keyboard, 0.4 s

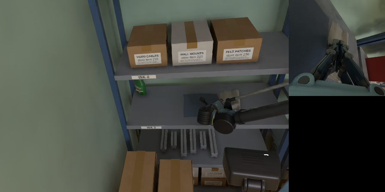R 353 921 1026, 56 36 74, 68 -71 -17, 2. Camera 958, -8 62 78, 99 12 0

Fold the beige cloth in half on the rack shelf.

> a4 f1 s7 q2 x2
